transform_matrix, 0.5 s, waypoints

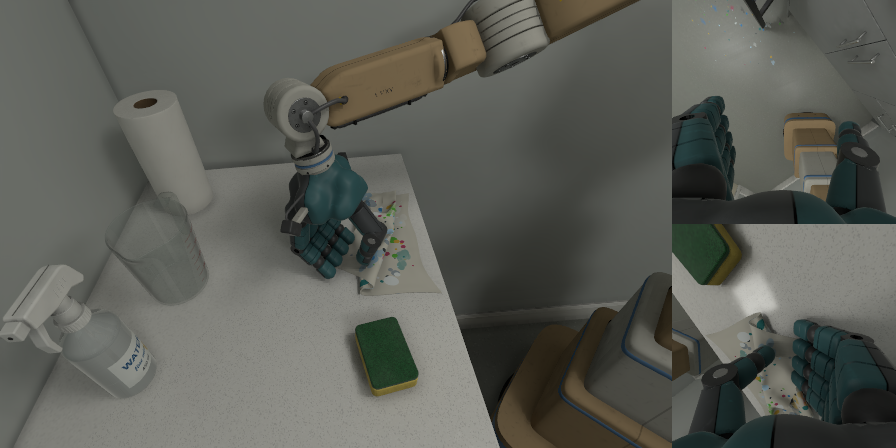R 451 -588 32, -8 24 -97, 28 -92 -25, 25, tips 0 -27 180, 43 24 183, 14 24 183, -14 24 183, -43 24 183. L 653 242 88, 0 0 -100, 0 -100 0, 156, tips 0 97 180, 43 -93 183, 14 -93 183, -14 -93 183, -43 -93 183. Camera 766 -301 516, -51 -51 -70, -66 75 -6
right matrix: 0.956 0.284 -0.076 0.451 0.294 -0.925 0.241 -0.588 -0.002 -0.253 -0.968 0.032; gripper: 0.025; thumb: 0.000 -0.027 0.180; index: 0.043 0.024 0.183; middle: 0.014 0.024 0.183; ring: -0.014 0.024 0.183; little: -0.043 0.024 0.183
left matrix: 1.000 0.000 -0.001 0.653 0.000 -1.000 0.002 0.242 -0.001 -0.002 -1.000 0.088; gripper: 0.156; thumb: 0.000 0.097 0.180; index: 0.043 -0.093 0.183; middle: 0.014 -0.093 0.183; ring: -0.014 -0.093 0.183; little: -0.043 -0.093 0.183

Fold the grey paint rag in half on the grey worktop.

right matrix: 0.958 0.286 -0.030 0.458 0.288 -0.953 0.091 -0.597 -0.002 -0.096 -0.995 0.027; gripper: 0.026; index: 0.043 0.025 0.183; middle: 0.014 0.025 0.184; ring: -0.014 0.025 0.184; little: -0.043 0.025 0.183
left matrix: 1.000 0.000 -0.003 0.654 0.000 -1.000 0.003 0.241 -0.003 -0.003 -1.000 0.088
